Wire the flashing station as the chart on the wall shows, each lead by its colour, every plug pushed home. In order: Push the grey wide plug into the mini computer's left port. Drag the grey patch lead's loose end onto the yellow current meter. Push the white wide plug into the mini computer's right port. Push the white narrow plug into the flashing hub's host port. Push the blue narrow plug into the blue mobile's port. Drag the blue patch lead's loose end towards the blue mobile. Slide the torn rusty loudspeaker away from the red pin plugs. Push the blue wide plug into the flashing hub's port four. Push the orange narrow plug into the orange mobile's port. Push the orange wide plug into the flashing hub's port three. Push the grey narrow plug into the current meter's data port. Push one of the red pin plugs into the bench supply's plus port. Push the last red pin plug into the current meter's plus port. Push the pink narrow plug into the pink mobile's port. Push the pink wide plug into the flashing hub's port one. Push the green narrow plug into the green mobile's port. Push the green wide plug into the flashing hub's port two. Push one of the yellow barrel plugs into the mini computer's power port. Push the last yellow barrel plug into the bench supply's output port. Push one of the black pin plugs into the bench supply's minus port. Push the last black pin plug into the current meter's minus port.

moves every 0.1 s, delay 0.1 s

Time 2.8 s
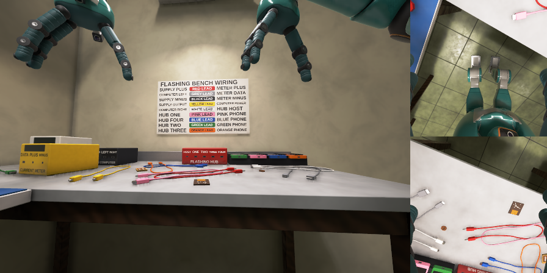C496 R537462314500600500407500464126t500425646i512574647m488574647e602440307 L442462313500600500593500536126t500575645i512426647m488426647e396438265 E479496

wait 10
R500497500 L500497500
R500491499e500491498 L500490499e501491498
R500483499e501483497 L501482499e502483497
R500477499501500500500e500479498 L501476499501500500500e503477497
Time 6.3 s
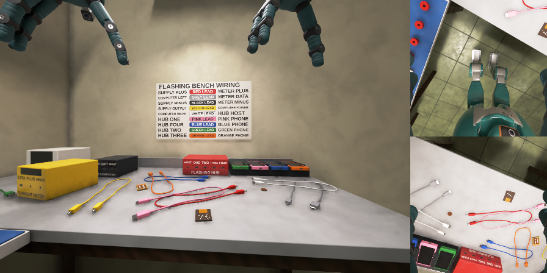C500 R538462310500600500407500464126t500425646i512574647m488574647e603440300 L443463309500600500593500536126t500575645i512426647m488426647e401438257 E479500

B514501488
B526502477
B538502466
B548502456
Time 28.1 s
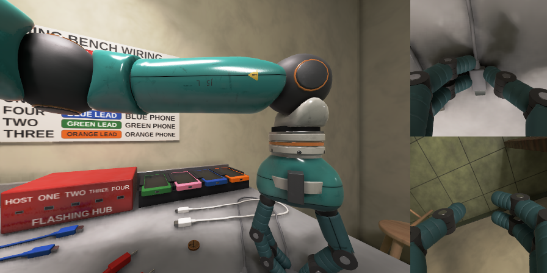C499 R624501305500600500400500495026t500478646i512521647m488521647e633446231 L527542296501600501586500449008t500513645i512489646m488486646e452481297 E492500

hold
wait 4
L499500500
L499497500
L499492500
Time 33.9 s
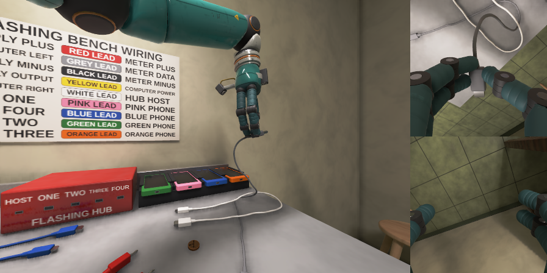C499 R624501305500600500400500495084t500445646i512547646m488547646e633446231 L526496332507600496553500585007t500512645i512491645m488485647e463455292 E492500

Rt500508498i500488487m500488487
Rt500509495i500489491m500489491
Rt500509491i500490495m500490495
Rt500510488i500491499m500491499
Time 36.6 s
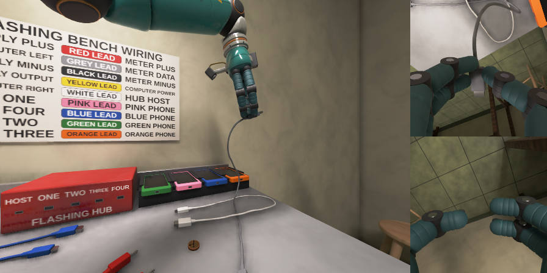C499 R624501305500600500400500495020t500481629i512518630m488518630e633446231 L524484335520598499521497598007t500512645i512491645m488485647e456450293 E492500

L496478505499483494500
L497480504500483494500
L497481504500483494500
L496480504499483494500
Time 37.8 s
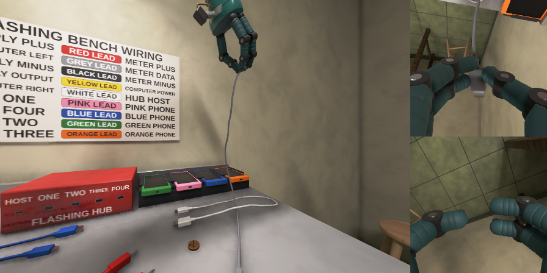C499 R624501305500600500400500495020t500481629i512518630m488518630e633446231 L521452338541586529446498584006t500512645i512491645m488485647e439437289 E492500

L499470499506485492500
L499471499505485492500
L498473498504486493500
L499481497504490495500
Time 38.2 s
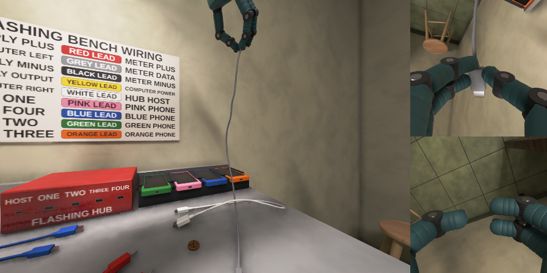C499 R624501305500600500400500495020t500481629i512518630m488518630e633446231 L520439338542578546428498569006t500512645i512491645m488485647e436430286 E492500

L500489498503493497500
L500495499
hold
hold
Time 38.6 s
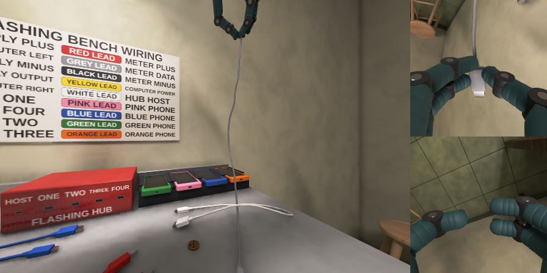C499 R624501305500600500400500495020t500481629i512518630m488518630e633446231 L520433337540574554420500560006t500512645i512491645m488485647e435427283 E492500

hold
hold
hold
hold
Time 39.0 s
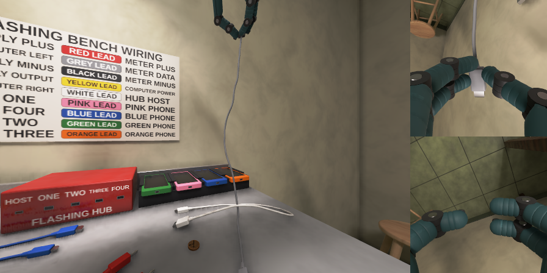C499 R624501305500600500400500495020t500481629i512518630m488518630e633446231 L520433337540574554420500560006t500512645i512491645m488485647e435427283 E492500

hold
hold
hold
hold
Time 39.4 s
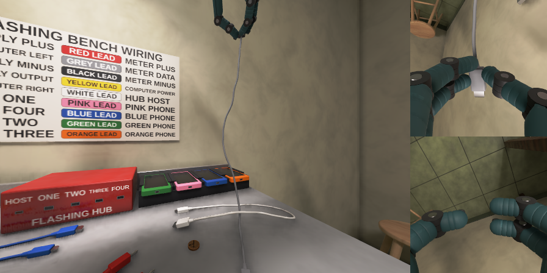C499 R624501305500600500400500495020t500481629i512518630m488518630e633446231 L520433337540574553420500560006t500512645i512491645m488485647e435427283 E492500

L499496501501499499500
L497491501502498499500
L494483502504497498500
L492477504506496496500
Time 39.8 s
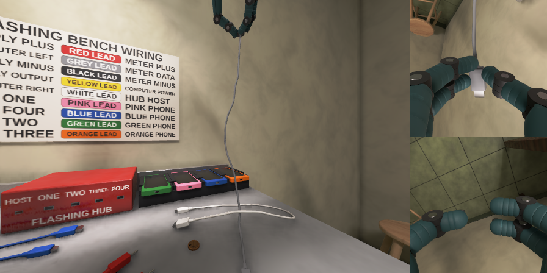C499 R624501305500600500400500495020t500481629i512518630m488518630e633446231 L519430338540573556419499559006t500512645i512491645m488485647e435425282 E492500

L491474505507495495500
L491473505507495495500
L491471505507495495500
L490470505508494495500
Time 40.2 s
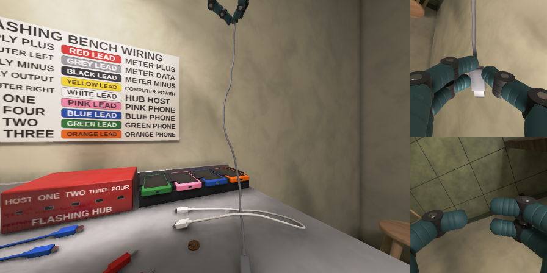C499 R624501305500600500400500495020t500481629i512518630m488518630e633446231 L515419340540564566415500553006t500512645i512491645m488485647e432422279 E492500

L489469503508494496500
L489470501507495496500
L488470501507496496500
L487470500507496497500
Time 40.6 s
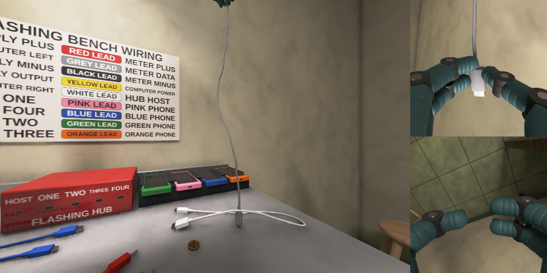C499 R624501305500600500400500495020t500481629i512518630m488518630e633446231 L511405342539553575411500546006t500512645i512491645m488485647e431418276 E492500

L488471499507495497500
L491473498506496497500
L493480499504497498500
L495488500503498499500
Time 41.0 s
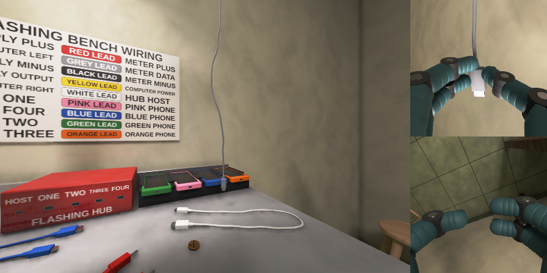C499 R624501305500600500400500495020t500481629i512518630m488518630e633446231 L506394342536545582409500541006t500512645i512491645m488485647e430415273 E492500

L498495501
hold
hold
hold
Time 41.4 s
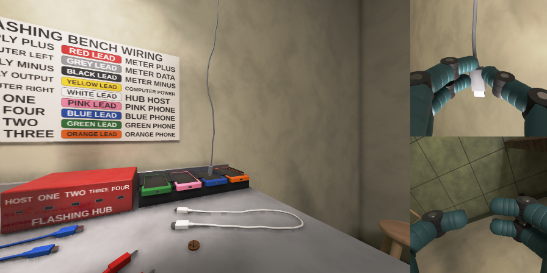C499 R624501305500600500400500495020t500481629i512518630m488518630e633446231 L505390342535542583408500539006t500512645i512491645m488485647e431414272 E492500

hold
hold
hold
hold
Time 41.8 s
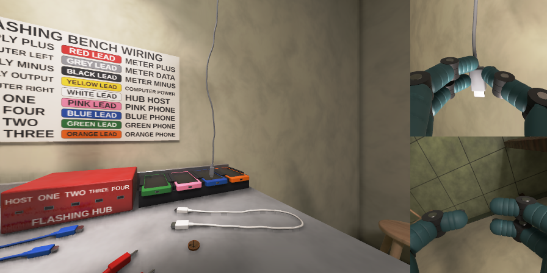C499 R624501305500600500400500495020t500481629i512518630m488518630e633446231 L505390342535542584408500539006t500512645i512491645m488485647e431414272 E492500

hold
hold
hold
hold
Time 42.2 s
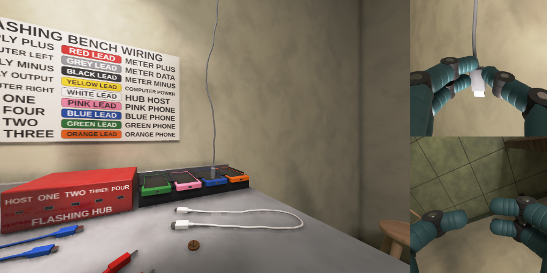C499 R624501305500600500400500495020t500481629i512518630m488518630e633446231 L505390342535542583408500539006t500512645i512491645m488485647e431414272 E492500

hold
hold
hold
hold
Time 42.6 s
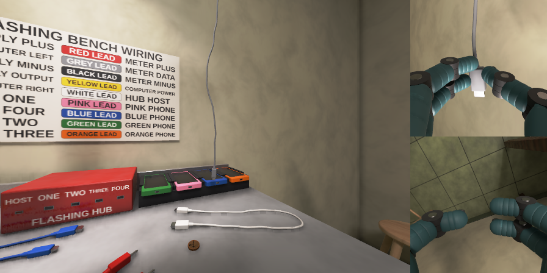C499 R624501305500600500400500495020t500481629i512518630m488518630e633446231 L505390342535542583408500539006t500512645i512491645m488485647e431414272 E492500

hold
hold
hold
hold
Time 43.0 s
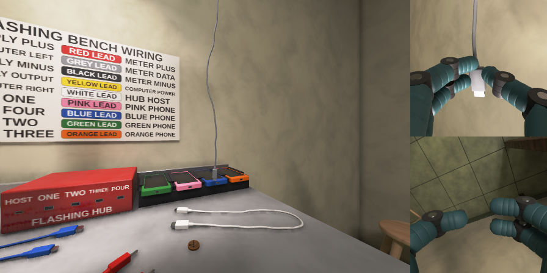C499 R624501305500600500400500495020t500481629i512518630m488518630e633446231 L505390342535542583408500539006t500512645i512491645m488485647e431414272 E492500

hold
hold
hold
hold
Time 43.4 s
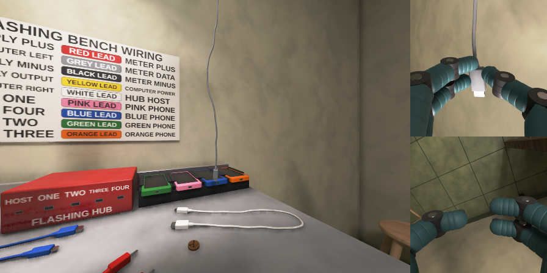C499 R624501305500600500400500495020t500481629i512518630m488518630e633446231 L505390342535542583408500539006t500512645i512491645m488485647e431414272 E492500

hold
hold
hold
hold
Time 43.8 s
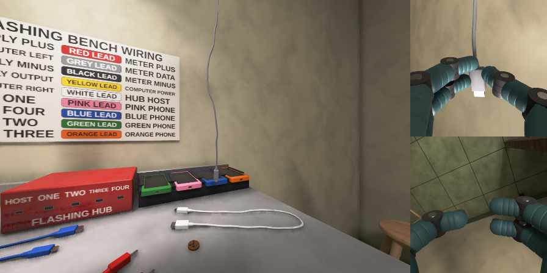C499 R624501305500600500400500495020t500481629i512518630m488518630e633446231 L505390342535542583408500539006t500512645i512491645m488485647e431414272 E492500

hold
hold
hold
hold
